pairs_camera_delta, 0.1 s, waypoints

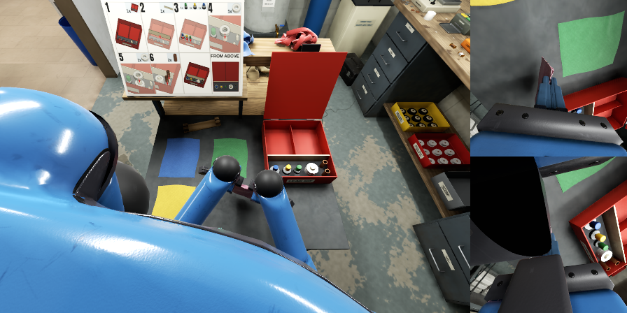R 92 135 726, 2 28 96, 38 -89 26, 3. L -14 99 747, 4 29 95, 38 -89 26, 3. Base. Head 26 60. Camera 825, 1 -50 -87

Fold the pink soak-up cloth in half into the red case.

R: position x=+5 y=-1 z=+2 rotation rx=-0.2 ry=-0.3 rz=+0.1 grip=+2 | L: position x=+4 y=-1 z=+2 rotation rx=-0.1 ry=-0.4 rz=+0.2 grip=+1 | base forward=+37 left=-42 turn_left=+6.9 | head pan=-0.1 tilt=+0.1
